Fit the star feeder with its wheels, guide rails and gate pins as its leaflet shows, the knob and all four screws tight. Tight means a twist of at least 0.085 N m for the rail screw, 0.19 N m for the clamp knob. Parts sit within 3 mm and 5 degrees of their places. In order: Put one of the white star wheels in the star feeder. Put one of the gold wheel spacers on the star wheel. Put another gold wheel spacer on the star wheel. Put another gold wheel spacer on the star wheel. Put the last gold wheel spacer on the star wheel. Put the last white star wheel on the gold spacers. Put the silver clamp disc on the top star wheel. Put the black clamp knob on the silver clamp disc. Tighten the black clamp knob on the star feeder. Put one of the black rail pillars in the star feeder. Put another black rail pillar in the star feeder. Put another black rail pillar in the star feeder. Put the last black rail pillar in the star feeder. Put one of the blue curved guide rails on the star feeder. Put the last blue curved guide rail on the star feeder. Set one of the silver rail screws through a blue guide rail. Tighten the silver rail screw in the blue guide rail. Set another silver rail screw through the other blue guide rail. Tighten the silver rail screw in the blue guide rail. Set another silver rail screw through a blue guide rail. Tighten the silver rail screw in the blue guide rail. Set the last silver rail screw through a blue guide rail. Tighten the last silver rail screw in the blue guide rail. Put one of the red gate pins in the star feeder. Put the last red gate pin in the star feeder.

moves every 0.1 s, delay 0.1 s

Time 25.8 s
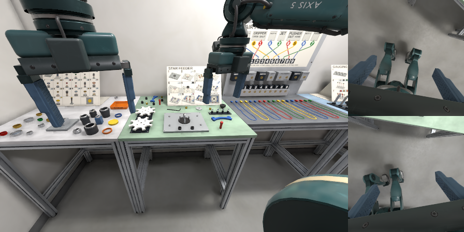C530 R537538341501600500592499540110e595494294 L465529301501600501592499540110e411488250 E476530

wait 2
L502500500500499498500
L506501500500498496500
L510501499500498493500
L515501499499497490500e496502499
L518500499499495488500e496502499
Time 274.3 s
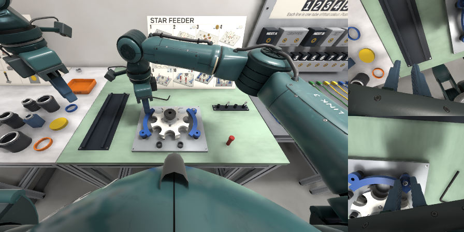C549 R476586333500600500463500593018e547536313 L427557317500600500582500443022e373524269 E500549

R500499500501445500500
R500499500501449500482
R500500500501468500500
hold
hold
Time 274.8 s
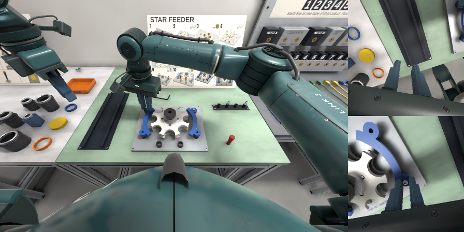C549 R476585333500600500404500529010e547536313 L427556317500600499582500443022e373523269 E500549

R499500500500500500500
hold
hold
R499500500500521500500
R499500500500541500500e499499500
R499500500499547501500
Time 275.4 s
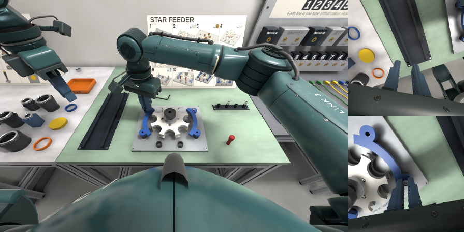C549 R476585333501600500412500547008e547536313 L427556317500600499582500443022e373524269 E500549

R499500500499548501500e500498500
R499500500499548501500
R499500501499548501500
R499500501499548501500
R499500501500548500500e498499500
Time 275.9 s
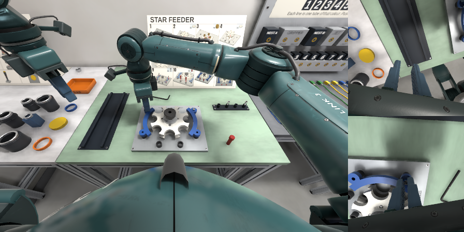C549 R476585333500600500482500598008e547536313 L427556317500600499582500443022e373523269 E500549

R499500501500548500500
R499500501500547501500e501499500
R499500501500542501500
R499500501500536501500
R499500501499533501500
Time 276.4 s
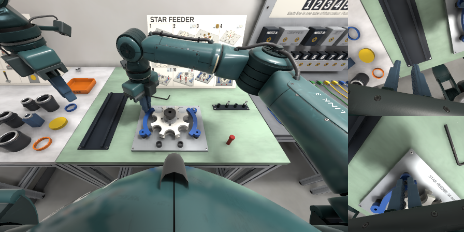C549 R476585333501600500561499579008e547535313 L427556317500600499582500443022e373523269 E500549

R499500502499532501500e500498500
R499500502500532501500
R499500502500532500500
R499500502500532500500
R499500502500532501500
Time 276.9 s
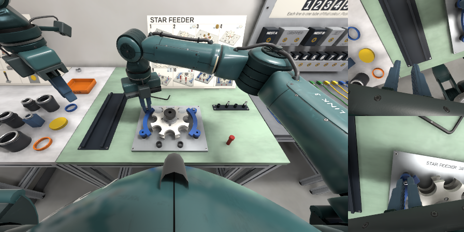C549 R476585333501600500595499531008e547535313 L427556317500600500582500443022e373523269 E500549

R499500502500532501500e501499500
R499500502500531501500
R499500501501523500500
R500500500500499500500
hold
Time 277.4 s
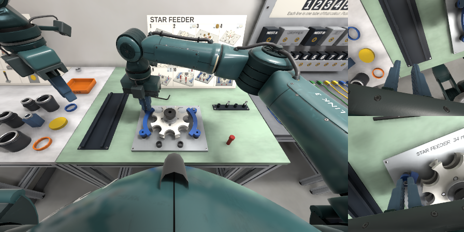C549 R476585333501600500599499486008e547535313 L427556317500600499582500443022e373523269 E500549

hold
hold
hold
R499500501500504500500
R499500501500509501500
R499500501501510501500
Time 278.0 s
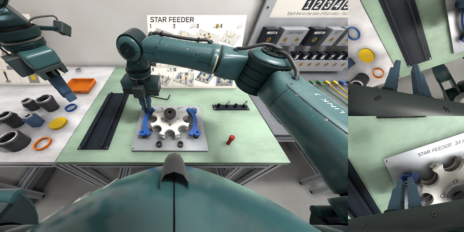C549 R476585333501600499599499489008e547535313 L427556317500600500582500443022e373523269 E500549

R499500501501510500500
hold
R499500501500503501500
hold
hold
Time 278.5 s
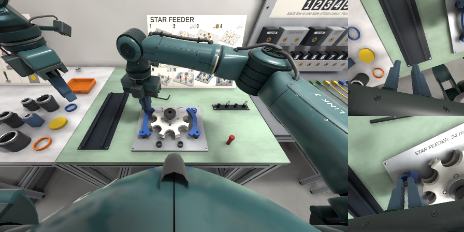C549 R476585333500600500598500478008e547536313 L427556317500600500582500443022e373523269 E500549

R499500501500500500511
hold
R499500500
hold
R500495500
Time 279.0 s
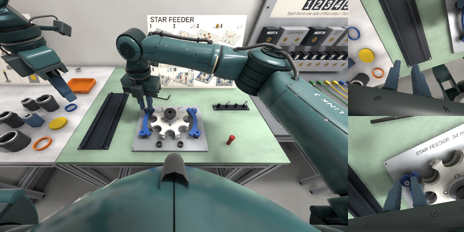C549 R476585333500600500598500478019e547536313 L427556317500600499582500443022e373523269 E500549

R500485500
R509480501500497500505
R524482503500491500500
R540488506500485500500e539493501
R551494508501481500500
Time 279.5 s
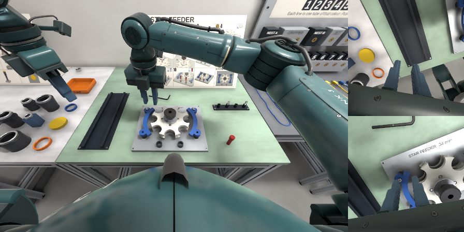C549 R483577334500600500599500487024e551532313 L427556317500600499582499443022e373523269 E500549

R558498509501478500500 L500500500
R559499509500478500500
R559499509500478499500
R558499508500478499500e547500485
R560498509500477499500
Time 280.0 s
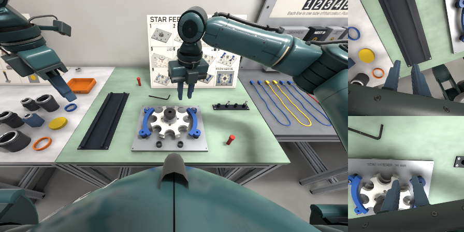C549 R515576338500600500596500528024e579533310 L427556317500600500582499443022e373523269 E500549

R559498509501477499500
R558499509501477499500
R558499509500478499500
R552501508500480499500
R543506507501483500500
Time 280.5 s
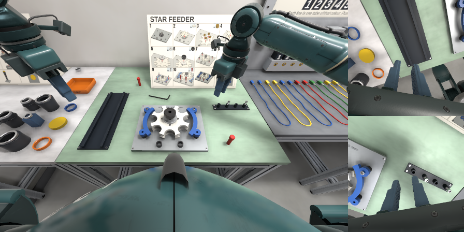C549 R547575343500600500575500566024e603535299 L427556317500600499582499443022e373523269 E500549

R528511504500489500500e515501487
R514515502500495499500e508503493
R504512501
R500506500
hold
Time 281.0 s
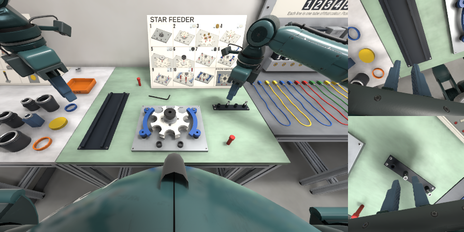C549 R557581344500600500565500576024e610537293 L427556317500600499582499443022e373523269 E500549

hold
R500507499
R501514498
R501515499
R500512499
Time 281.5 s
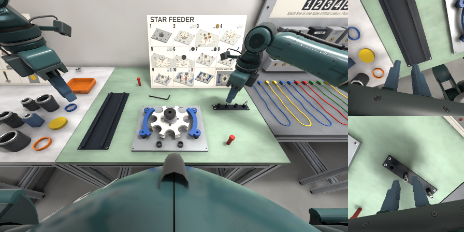C549 R558585344500600500565500576024e611539292 L427556317500600499582499443022e373523269 E500549

R500507500
hold
hold
R500500500500500500476
hold
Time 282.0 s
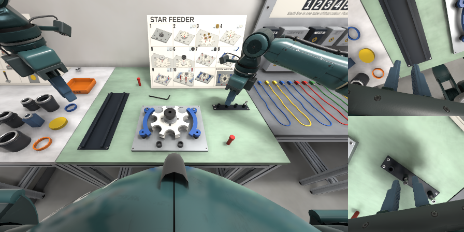C549 R558587343500600500565500576024e611540292 L427556317500600499582500443022e373523269 E500549

hold
hold
hold
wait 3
R500490500
R500479500
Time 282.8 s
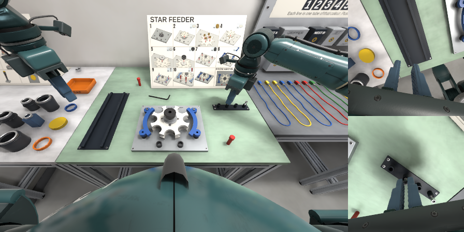C549 R558587343500600500565500576008e611540292 L427556317500600499582500443022e373523269 E500549

R499469499
R497464498
R488460494500497499500e491479507
R475463488500493499500e487474509
R460477482500490500500e483477511
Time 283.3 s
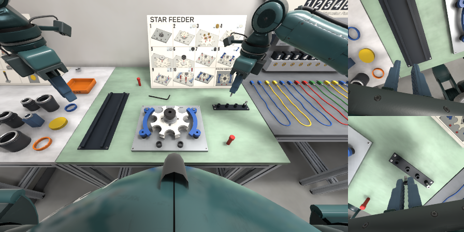C549 R555570342500600500564500577008e609533294 L427556317500600499582500443022e373523269 E500549

R450493477499488500500
R446500476499487500500
R445501476500486500500
R445501475500486501500
R446501475500487501500e463494517
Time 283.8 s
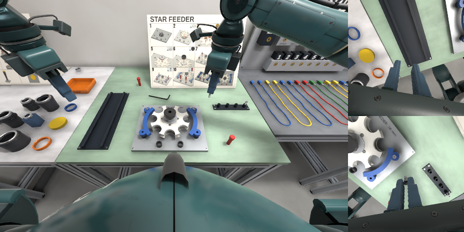C549 R529564331501600500545499589008e595526303 L427556317500600499582500443022e373523269 E500549

R447500475500487500500e460491515
R447500475500487500500
R446500476499487500500
R446501476499486501500
R448503476500486501500
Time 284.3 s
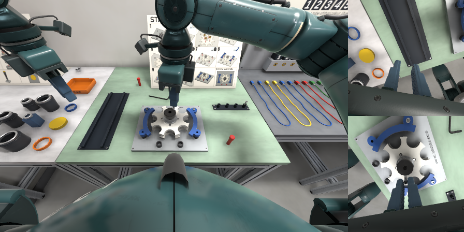C549 R498564318501600500521500598008e571523311 L427556317500600499582500443022e373523269 E500549

R451507477500487500500
R463518484500491500500
R478528491500496501500
R491526496e494509501
R497519499e500506501
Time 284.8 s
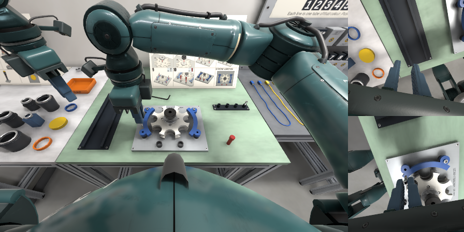C549 R476572308501600500501500600008e549526313 L427556317500600499582500443022e373523269 E500549

R500509500
R501503500
hold
R500500500
hold
R501502501
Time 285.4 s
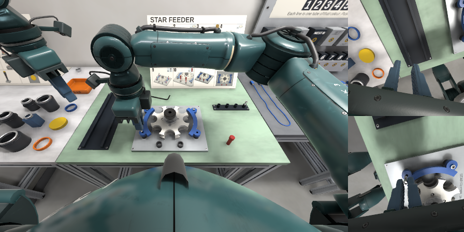C549 R475577308500600500501500600008e549528313 L427556317500600499582499443022e373523269 E500549

R501503502
R501504502
R501505501
R500505500
R500505500
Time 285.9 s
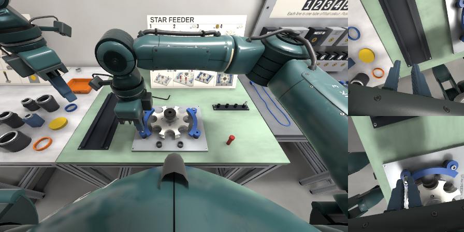C549 R476579308500600500501500600008e550529313 L427556317500600499582499443022e373523269 E500549

R500505500
R500505500
R500504500
R500504500
R500505500
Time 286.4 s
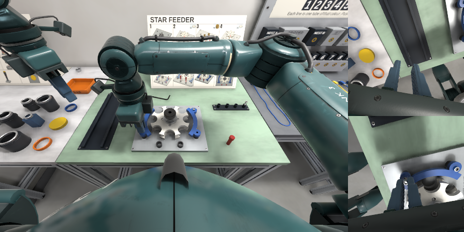C549 R476582308500600500501500600008e550530313 L427556317500600499582500443022e373523269 E500549

R500505500
R500505500
R501505500
hold
hold
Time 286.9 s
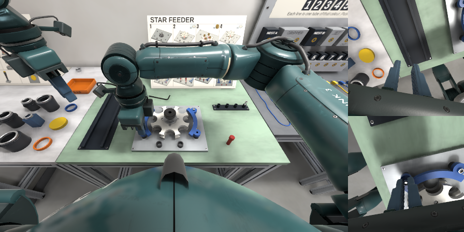C549 R476584308500600500501500600008e550532313 L427556317500600500582500443022e373524269 E500549

R500502501500523500500
R500502501500547500500
R500502501499555500500e499494499
R500502501499556500500
R500502501499555500500
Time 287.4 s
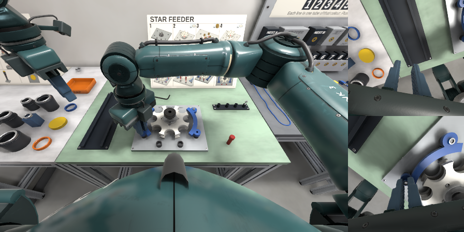C549 R476583308500600500563500578008e550530313 L427556317500600499582500443022e373523269 E500549

R500502501499557500500
R500502501499557500500
R499502501499556499500
R499502501499556499500
R499502501500555500500e499492499
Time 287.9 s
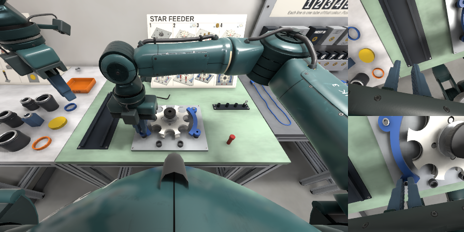C549 R476583308501600499599499483008e550528313 L427555317500600500582500443022e373523269 E500549

R499502501500556500500
R499502501500553500510
R499502501500533500500
hold
R500500500500502501500
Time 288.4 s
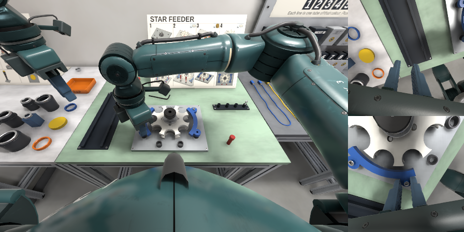C549 R475584308501600500555500417018e549526312 L427556317500600499582499443022e374523269 E500549

R500500500500496501500
R500500500500476500500
R500499500501454500500
R500499500501445500500e501504501
R500500500501443500500
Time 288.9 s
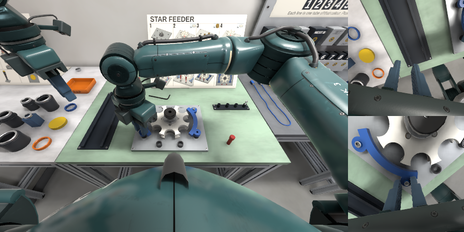C549 R475584308500600500587500450018e550528313 L427556317500600500582499443022e373523269 E500549

R500500500501443500500
R500500500501443500500e500502500
R500500500501443500500
R500500500501443500500
R500500500501444500500
